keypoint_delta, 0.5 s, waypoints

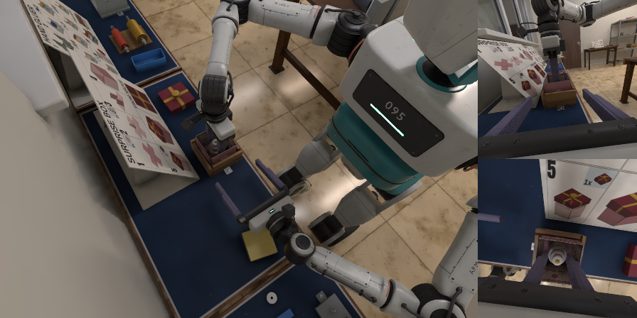R -30 743 416, 0 100 0, -55 0 84, 46. L 41 721 305, -54 21 81, 83 0 55, 128. Camera 806, 5 89 44, 100 -5 0

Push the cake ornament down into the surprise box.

R499522503499499500504501493 L500498500500505500500503500
